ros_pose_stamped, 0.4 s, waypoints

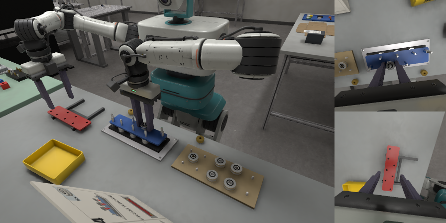R 445 -308 100, 0 0 -100, -100 2 0, 72. L 360 30 55, -1 0 -100, -1 -100 0, 36. Base. Camera 741 391 492, -66 -46 -60, -54 84 -5
right_pose: {position: {x: 0.4453, y: -0.3084, z: 0.1002}, orientation: {x: 0.701, y: -0.713, z: 0.000, w: 0.001}}
right_gripper: {position: 0.0718}
left_pose: {position: {x: 0.3605, y: 0.0300, z: 0.0551}, orientation: {x: 1.000, y: -0.007, z: -0.005, w: 0.001}}
left_gripper: {position: 0.0360}
base: {forward: 0.0000, left: 0.0000, turn_left: 0.000}

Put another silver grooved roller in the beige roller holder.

left_pose: {position: {x: 0.3605, y: 0.0300, z: 0.0553}, orientation: {x: 1.000, y: -0.007, z: -0.006, w: 0.000}}
left_gripper: {position: 0.0000}
base: {forward: -0.0002, left: 0.0000, turn_left: 0.000}
